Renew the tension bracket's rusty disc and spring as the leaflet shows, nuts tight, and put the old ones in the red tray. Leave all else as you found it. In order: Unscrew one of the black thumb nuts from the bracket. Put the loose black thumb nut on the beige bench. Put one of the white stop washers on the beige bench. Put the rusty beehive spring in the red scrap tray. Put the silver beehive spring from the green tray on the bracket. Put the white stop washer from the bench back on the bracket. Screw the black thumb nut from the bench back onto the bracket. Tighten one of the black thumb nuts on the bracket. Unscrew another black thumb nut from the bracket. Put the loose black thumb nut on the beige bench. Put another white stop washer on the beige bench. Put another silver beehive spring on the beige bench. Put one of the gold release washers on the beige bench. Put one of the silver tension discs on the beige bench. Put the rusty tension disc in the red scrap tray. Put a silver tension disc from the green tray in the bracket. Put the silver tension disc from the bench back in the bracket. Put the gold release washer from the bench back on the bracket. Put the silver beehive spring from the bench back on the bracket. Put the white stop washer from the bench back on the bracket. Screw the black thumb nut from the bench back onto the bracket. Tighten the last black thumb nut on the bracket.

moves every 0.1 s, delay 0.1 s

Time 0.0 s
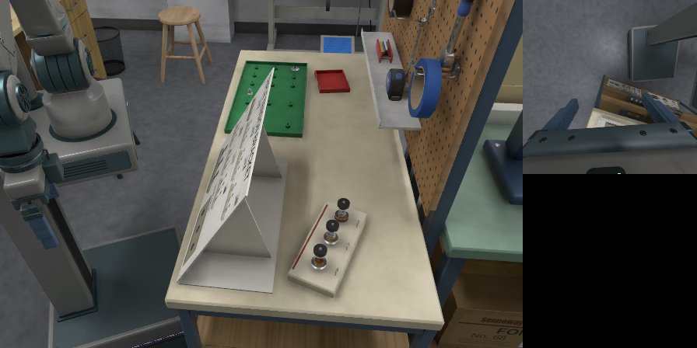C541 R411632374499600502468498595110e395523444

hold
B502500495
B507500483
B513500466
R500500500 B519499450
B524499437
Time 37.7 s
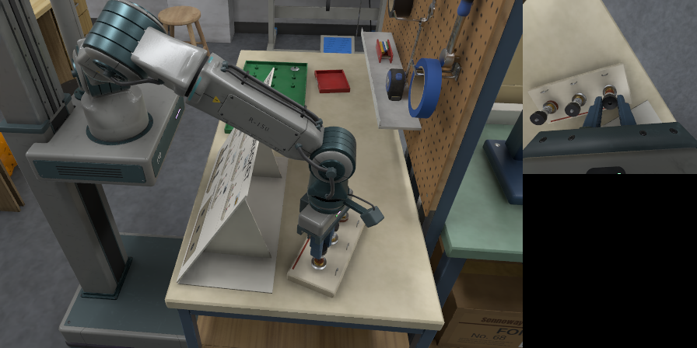C541 R528661379499600498439498420024e452565400

hold
hold
R500494501
R500487503500501500500
R502480509500507500500
R505478517500515500500e500486510
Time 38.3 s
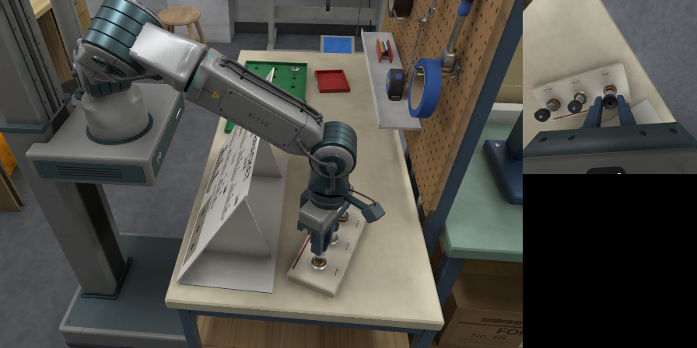C541 R528658379499600498439498421024e451564401

R508485529500530500500
R510495538500543500500
R511502543500551500500
R511503543500553500500
R511502542500554500500
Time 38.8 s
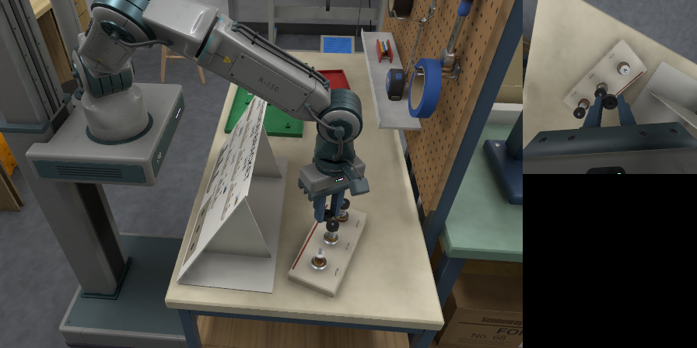C541 R532653395499600499406498467024e455555411

R511502543500554500500
R511504543500554500500
R511506542501554500500
R511511540501555500500
R511516539500555500500
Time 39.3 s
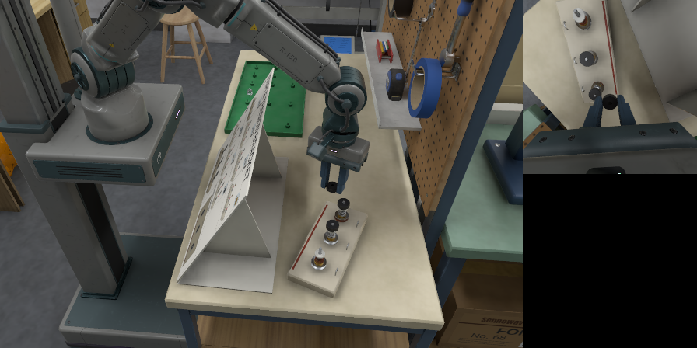C541 R539655419499600501425498567024e467548431

R510522536500554500500
R508526532500554500500e522508526
R505529523500553500500
R503528514500551500500
R502522507500540500500
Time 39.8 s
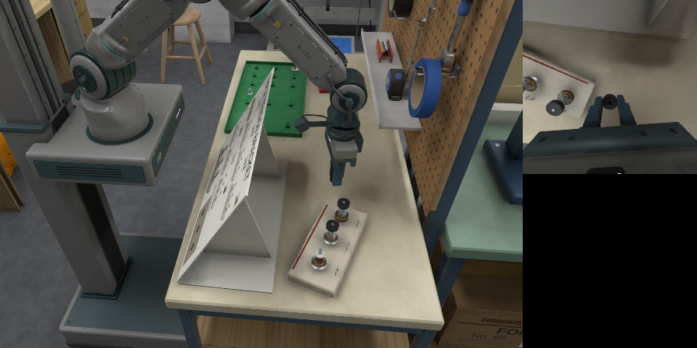C541 R543668435500600502512498599024e478552444

R501514502500527500500
R500506500500514500500
hold
hold
R500500500
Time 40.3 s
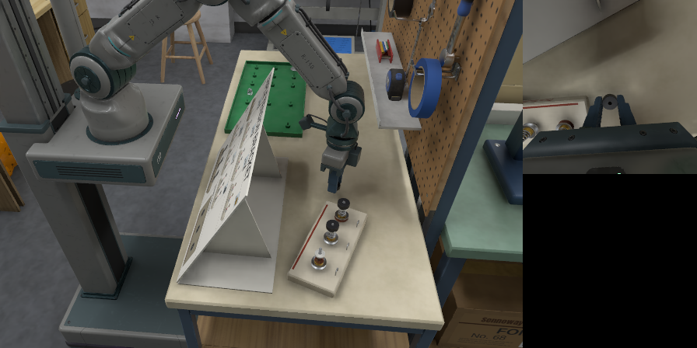C541 R544673436500600502545498589024e481554447

R500501500
R500504500
R501508500
R501511500
R500511500
R500509500
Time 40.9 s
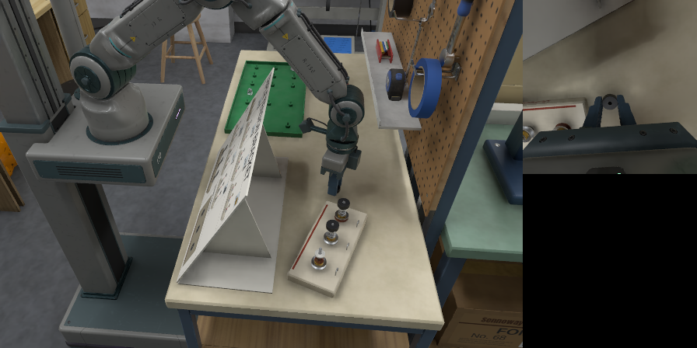C541 R544676436500600502545498589024e482555447

R500507500
hold
hold
R500501500500500500515
R500501500500500500510
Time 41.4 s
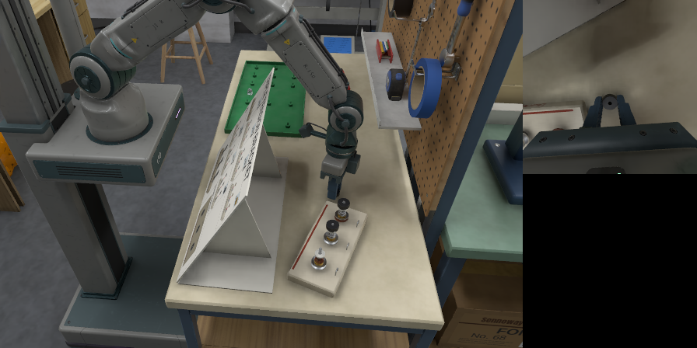C541 R544679436500600502545498589024e483557446

hold
hold
hold
R500494500
R500486499
R499474498
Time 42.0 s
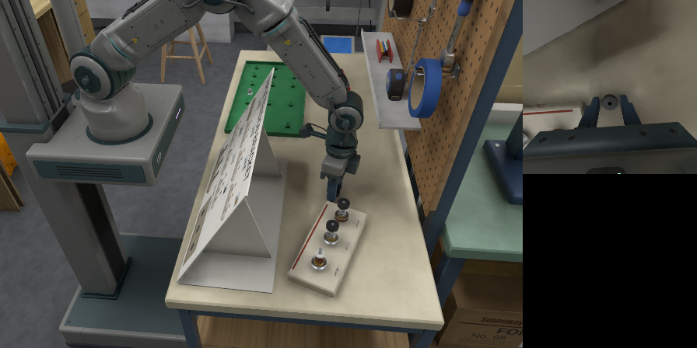C541 R544678436500600502545498589034e483557446

R498465494500500500494
R496462484
R493464473
R489470462
R487475455
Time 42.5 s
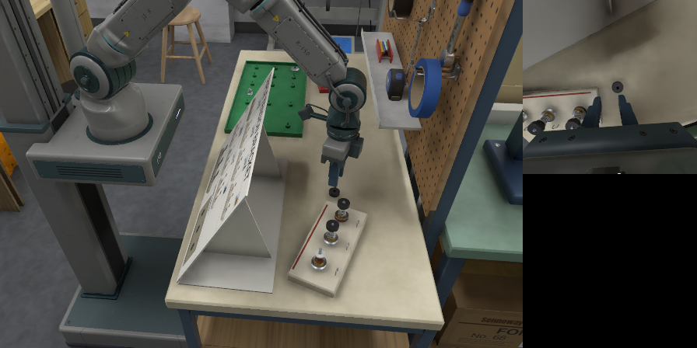C541 R543662430501600502545498589028e475548445

R487484451
R487492449
R487498449
R487499448
R487499449
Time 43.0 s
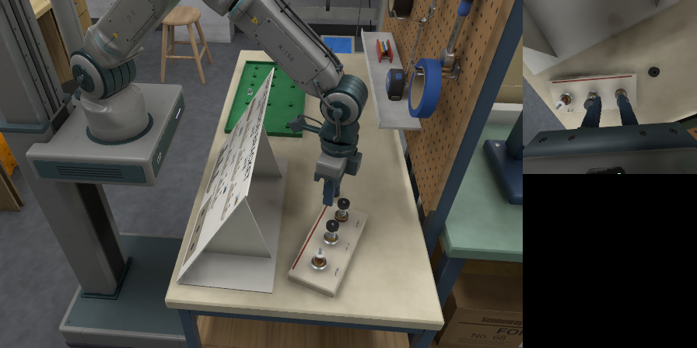C541 R535654402500600502545498589028e468548432

R487499451
R488501459e493510477
R491503468
R495505480
R497507490
